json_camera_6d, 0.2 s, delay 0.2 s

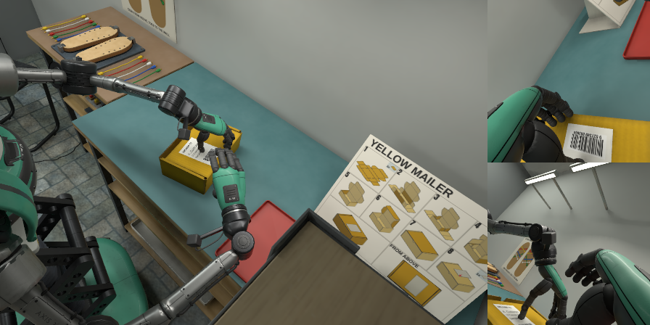R -75 16 815, -28 -37 88, -3 -92 -40, 63, tips 15 8 125, 21 86 126, 4 85 126, -13 86 122, -27 88 110. L -88 -43 980, -4 62 78, -98 14 -16, 59, tips 10 -7 124, 21 -80 126, 4 -81 125, -12 -81 122, -27 -83 110. Base. Camera 826, 10 -64 -76
{"right": {"position": [-0.075, 0.016, 0.815], "rotation": [-0.959, 0.140, -0.245, -0.033, -0.917, -0.397], "gripper": 0.063, "thumb": [0.015, 0.008, 0.125], "index": [0.021, 0.086, 0.126], "middle": [0.004, 0.085, 0.126], "ring": [-0.013, 0.086, 0.122], "little": [-0.027, 0.088, 0.110]}, "left": {"position": [-0.088, -0.043, 0.980], "rotation": [0.204, 0.773, -0.600, -0.978, 0.138, -0.155], "gripper": 0.059, "thumb": [0.010, -0.007, 0.124], "index": [0.021, -0.080, 0.126], "middle": [0.004, -0.081, 0.125], "ring": [-0.012, -0.081, 0.122], "little": [-0.027, -0.083, 0.110]}, "base": [0.000, 0.000, 0.000]}

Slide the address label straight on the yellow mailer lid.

{"right": {"position": [-0.074, 0.016, 0.816], "rotation": [-0.959, 0.139, -0.246, -0.032, -0.917, -0.397], "gripper": 0.063, "thumb": [0.015, 0.008, 0.125], "index": [0.021, 0.086, 0.126], "middle": [0.004, 0.085, 0.126], "ring": [-0.013, 0.086, 0.122], "little": [-0.027, 0.088, 0.110]}, "left": {"position": [-0.068, -0.021, 0.967], "rotation": [-0.081, 0.769, -0.634, -0.996, -0.079, 0.032], "gripper": 0.039, "thumb": [0.018, -0.018, 0.124], "index": [0.021, -0.080, 0.126], "middle": [0.004, -0.080, 0.126], "ring": [-0.012, -0.081, 0.121], "little": [-0.028, -0.083, 0.109]}, "base": [0.000, 0.000, 0.000]}
